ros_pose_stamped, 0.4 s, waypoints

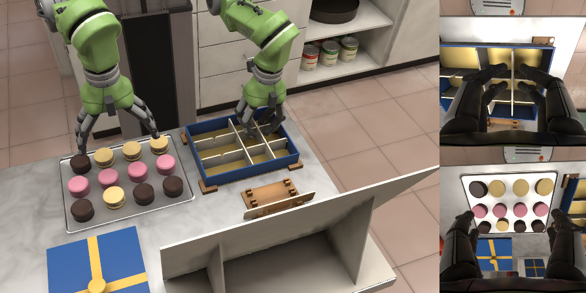R 400 -131 1011, 0 0 -100, -4 100 0, 126, tips 18 -74 147, 18 74 147, -18 74 147, -18 -74 147. L 369 189 918, 0 -7 -100, -4 100 -7, 18, tips 19 17 146, 18 -17 146, -18 -16 146, -18 17 146. Base. Camera 1014 -100 1630, -64 19 -75, 28 96 1
right_pose: {position: {x: 0.4000, y: -0.1306, z: 1.0110}, orientation: {x: -0.021, y: 1.000, z: -0.001, w: 0.001}}
right_gripper: {position: 0.1261}
right_thumb: {thumb_x: 0.0184, thumb_y: -0.0738, thumb_z: 0.1467}
right_index: {index_x: 0.0184, index_y: 0.0736, index_z: 0.1467}
right_middle: {middle_x: -0.0184, middle_y: 0.0736, middle_z: 0.1467}
right_ring: {ring_x: -0.0184, ring_y: -0.0736, ring_z: 0.1467}
left_pose: {position: {x: 0.3694, y: 0.1894, z: 0.9184}, orientation: {x: -0.018, y: 0.999, z: -0.033, w: 0.001}}
left_gripper: {position: 0.0176}
left_thumb: {thumb_x: 0.0186, thumb_y: 0.0169, thumb_z: 0.1463}
left_index: {index_x: 0.0184, index_y: -0.0168, index_z: 0.1461}
left_middle: {middle_x: -0.0184, middle_y: -0.0162, middle_z: 0.1464}
left_ring: {ring_x: -0.0184, ring_y: 0.0171, ring_z: 0.1463}
base: {forward: 0.0000, left: 0.0000, turn_left: 0.000}

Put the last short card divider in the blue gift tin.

right_pose: {position: {x: 0.4002, y: -0.1309, z: 1.0109}, orientation: {x: -0.021, y: 1.000, z: -0.001, w: 0.001}}
left_pose: {position: {x: 0.3700, y: 0.1892, z: 0.9379}, orientation: {x: -0.018, y: 0.999, z: -0.033, w: 0.002}}
left_gripper: {position: 0.0186}
left_thumb: {thumb_x: 0.0186, thumb_y: 0.0172, thumb_z: 0.1463}
left_index: {index_x: 0.0184, index_y: -0.0175, index_z: 0.1462}
left_middle: {middle_x: -0.0184, middle_y: -0.0170, middle_z: 0.1463}
left_ring: {ring_x: -0.0184, ring_y: 0.0180, ring_z: 0.1463}
base: {forward: -0.0001, left: 0.0000, turn_left: 0.000}
